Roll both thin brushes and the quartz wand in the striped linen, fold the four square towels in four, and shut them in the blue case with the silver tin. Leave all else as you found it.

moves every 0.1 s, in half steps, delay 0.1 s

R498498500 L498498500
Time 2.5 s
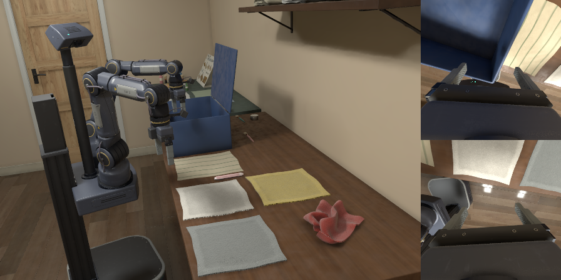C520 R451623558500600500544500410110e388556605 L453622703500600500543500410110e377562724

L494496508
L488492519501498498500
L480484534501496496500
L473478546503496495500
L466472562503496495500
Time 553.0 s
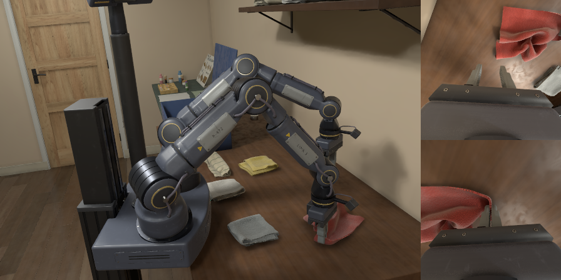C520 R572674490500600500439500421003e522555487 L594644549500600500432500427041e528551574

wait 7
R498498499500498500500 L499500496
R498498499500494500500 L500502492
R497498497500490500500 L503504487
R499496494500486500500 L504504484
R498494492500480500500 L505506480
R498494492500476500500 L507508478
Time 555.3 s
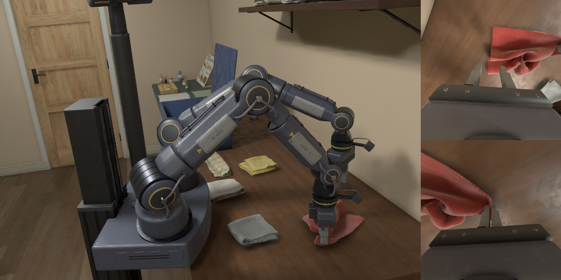C520 R572671486500600500484500401003e522552478 L600650534500600500432500427041e534561564

R500496492500476500500 L506510476
R502496493500476498500 L508508475
R502498493500476498500 L509510477
R502498493500476500500 L509510477
R502498493500476500500 L507510478
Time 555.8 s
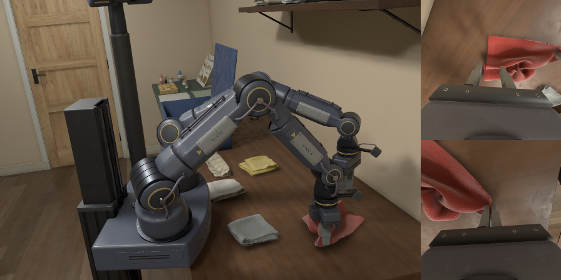C520 R573670484500600500506500400003e523552474 L603653528500600500432500427041e537566559

R502498493500476500500 L507512478
R502500493500476500500 L507514480
R504500493500476500500 L506518482
R504500493500476500500 L504518484
R502498493500476500500 L503522487
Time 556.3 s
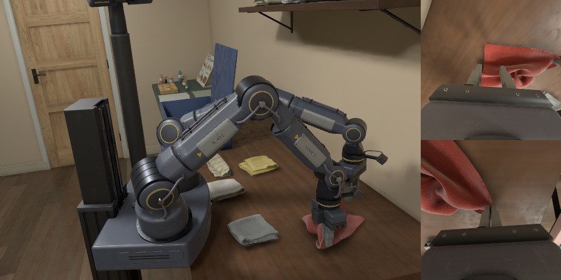C520 R574671482500600500528500404003e524552471 L605657522500600500432500427041e539571554

R502498493500476500500 L503522489
R502498493500476500500 L504524491
R502500493500478500500 L504522491
R503498495500478500500 L502524491
R503498495500480500500 L502520491
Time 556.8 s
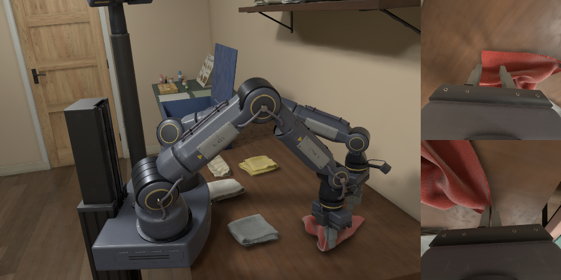C520 R575671480500600500548500412003e524553467 L607663519500600500432500427041e540578551

R503498495500482500500 L500518494
R501500496500486500500 L501510496
R500498498500490498500 L500508498
hold
R498498500500498500500 L498500500
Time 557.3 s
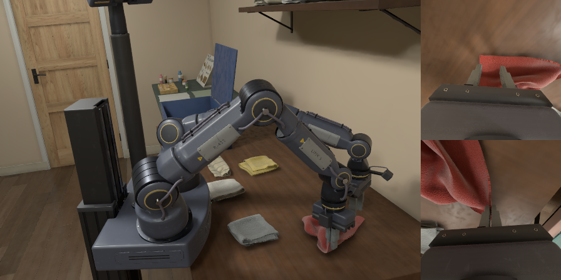C520 R576671479500600500560500420003e525554465 L608668517500600500432500427041e541582549

hold
hold
L498502500
L498508500
L498514500
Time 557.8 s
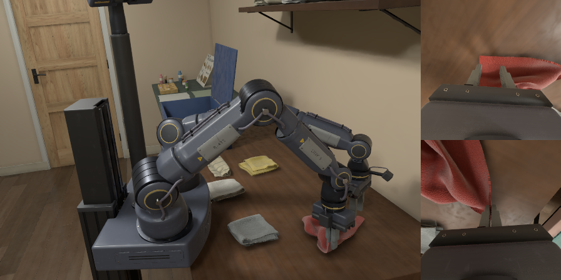C520 R576671479500600500560500420003e525554465 L608668517500600500432500427041e541582549

L498518500502500500500
L500520500
L500520498
L498516500
L498510500
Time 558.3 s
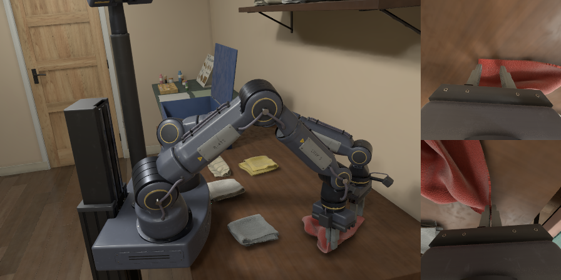C520 R576671479500600500560500420003e525554465 L608673517500600500432500427041e542586548

L498504500
hold
hold
L498498500500500500497
L498498500500500500509
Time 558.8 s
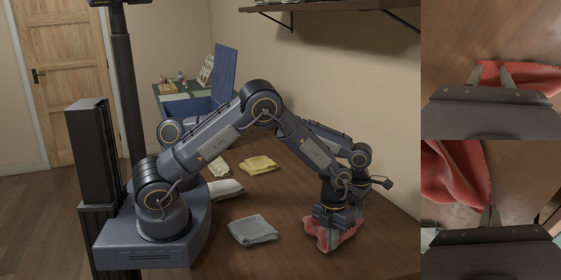C520 R576671479500600500560500420003e525554465 L608675517500600500432500427041e542587548

hold
hold
L496502501
L496504501
L498506500
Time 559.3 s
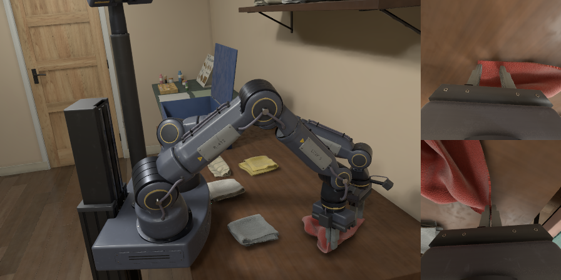C520 R576671479500600500560500420003e525554465 L608675517500600500432500427040e542587548

L498506500
L496508501
hold
hold
L498506500500500500496
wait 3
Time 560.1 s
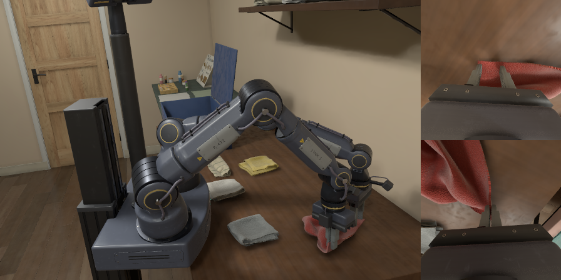C520 R576671479500600500560500420003e525554465 L608676517500600500432500426040e542588548

L496506501500500500495
hold
L497506503500502500496
hold
L497506503500500500495
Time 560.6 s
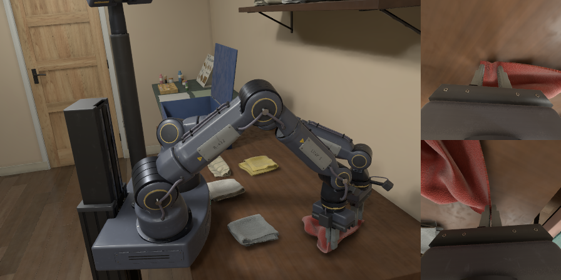C520 R576671479500600500560500420003e525554465 L608676517500600500432500427029e542588548

L497504503
L497504503502500500495
L497506503
L499506504502500500495
hold
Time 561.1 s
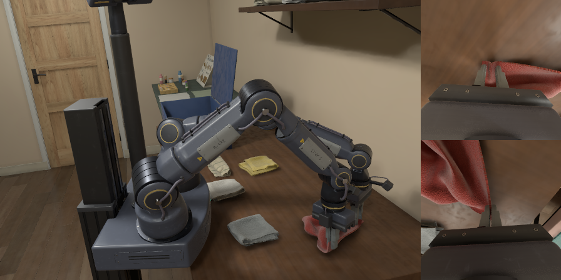C520 R576671479500600500560500420003e525554465 L608676516500600500432500427020e542588548

L499506504500500500495
hold
L500506506502500500496
hold
L500504506502500500497
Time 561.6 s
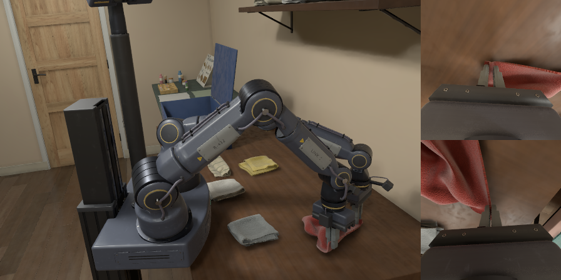C520 R576671479501600501560500420003e525554465 L608676516499600500432499427010e542588548

hold
L500506508501500498497
hold
hold
hold
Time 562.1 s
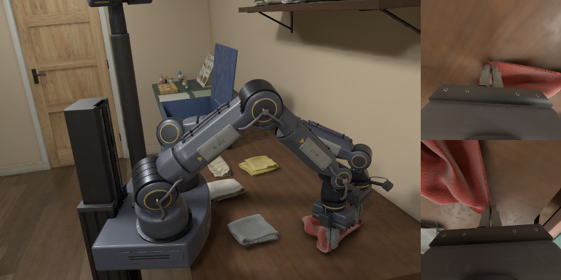C520 R577671479501600501560500420003e525554465 L608676516500600499432499427004e542588548

L500504508502500500497
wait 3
R495492495 L500498508504498499500
R495484495498496500500 L500490508
R493474496498494500500 L498480509503496497500
R493466498497492503500 L498468509
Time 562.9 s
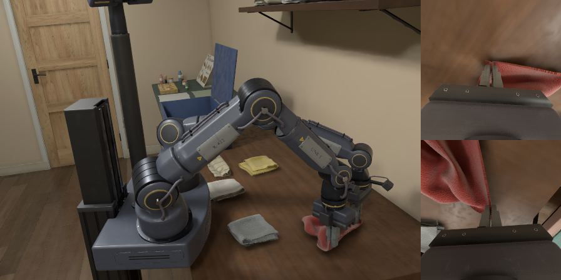C520 R577669479501600501562500421003e524553464 L607675516499600500432499427004e542587548

R494458500497490503500 L498456509501494498500
R496450501498488500500 L497450511501492498500
R495446503498486499500 L493448512503490497500
R495448503498484499500 L491448515503490495500
R497452505499482496500 L490450517503490495500
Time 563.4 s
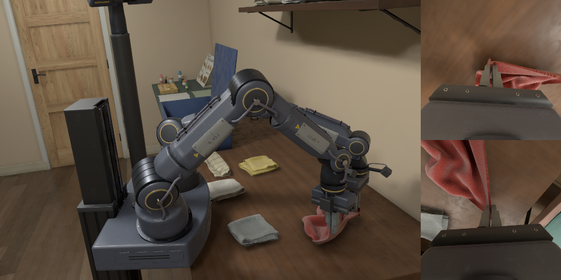C520 R576657480502600500569499428003e519547463 L606664517501600501437501423004e540578549

R498454507499482496500 L488450519503488495500
R498454509499482496500 L485452522503488495500
R498456509499482494500 L485452522500488494500
R498456509500482494500 L485454522500486494500
R498456509500482494500 L483452523500486494500
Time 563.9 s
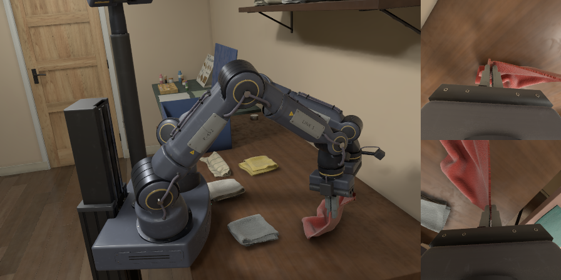C520 R577646482506600500580495440003e514541461 L603652521505600501445504417004e535565553

R500460508499484496500 L483454523503488495500
R501460512499484494500 L484452525503486495500
R502464514499482494500 L484454525502486493500
R502466514499482494500 L482456525500486494500
R504468516499482494500 L482458525500484494500
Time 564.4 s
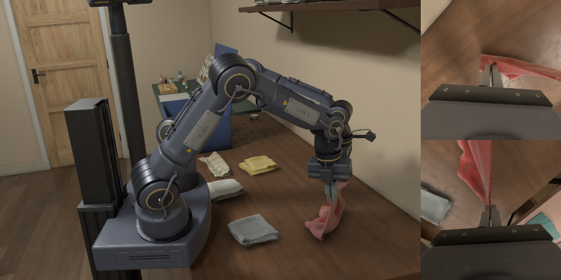C520 R578636485511599501588491453003e509537460 L599640527510599503455507411004e529553557

R504470517499484494500 L480462528500482494500
R504472517499484494500 L480466528498484492500
R504474517499484494500 L480468526498484492500
R505474519498482492500 L480468528499484494500
R505476519498482492500 L480470528499484494500
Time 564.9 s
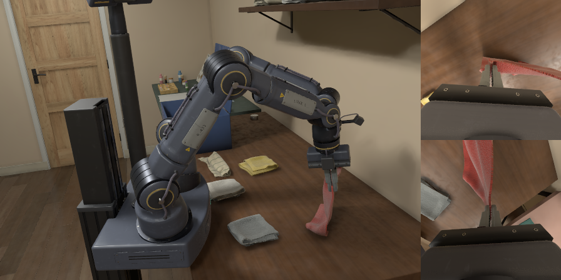C520 R579629490516599502593486466003e506535460 L594631534515599504469508405004e521543562

R505476519499484494500 L478472528499484494500
R504474517499484494500 L478472526500482494500
R504472517498482492500 L480470528500482492500
R504474517498484492500 L480470526498484492500
R505474519497484495500 L480470528499484494500
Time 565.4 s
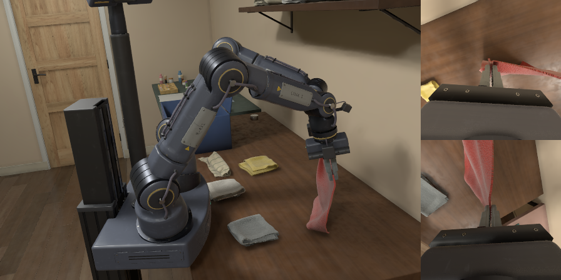C520 R581622495521598503596479481003e504534460 L589624541521598505484509402004e512535566

R505476519497484495500 L480472528499484494500
R505478519499482494500 L481474530499484494500
R505478521498482492500 L480478528499482494500
R505480521496484493500 L482480527499482494500
R506482525496484493500 L481482530498484492500
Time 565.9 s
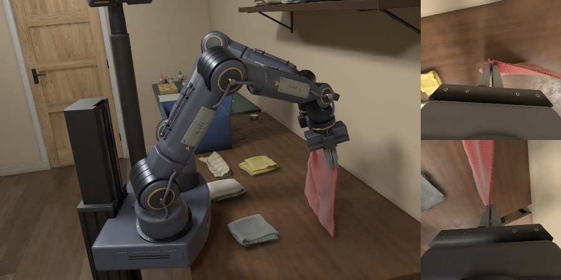C520 R583617500526596505596474496003e504533461 L585617548525597506499507400004e504530571

R506486525496484493500 L481484530498484492500
R509486527496484493500 L480486528499482494500
R509486527494484493500 L482488525499482494500
R509488527494484493500 L482488525497484495500
R508488523496486493500 L483488523497486495500
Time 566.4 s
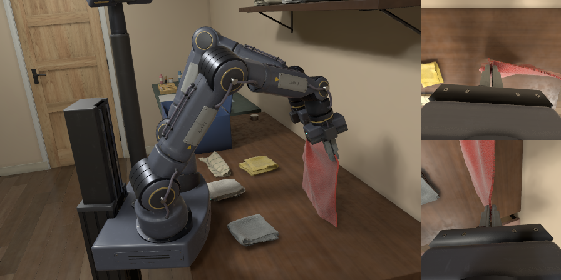C520 R586613508531595506594469511003e504533463 L581614555530595508514504401004e496526574

R505490519499488494500 L486490520499488494500
R503492514499492496500 L489492515499490496500
R502494508498494499500 L490494511500494498500
hold
hold
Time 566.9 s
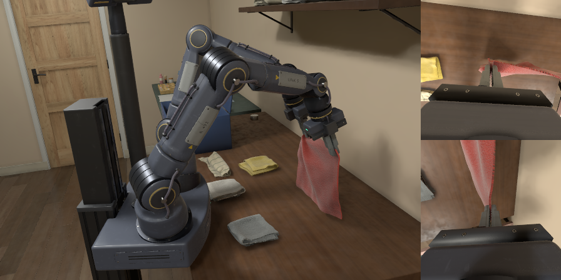C520 R587611512533594507592466520003e505534465 L578612559533594508521501402004e491524577

R499500496500500498500 L498498500
hold
hold
hold
hold
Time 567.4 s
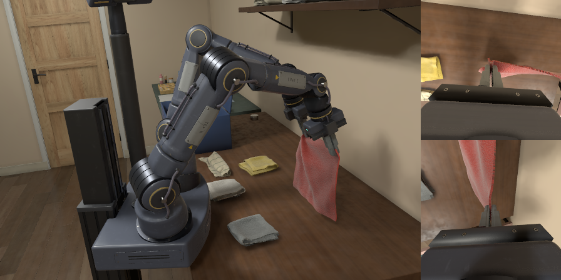C520 R587611512534594507592466520003e505534465 L578612559533594508521501402004e491524577

hold
hold
hold
hold
hold
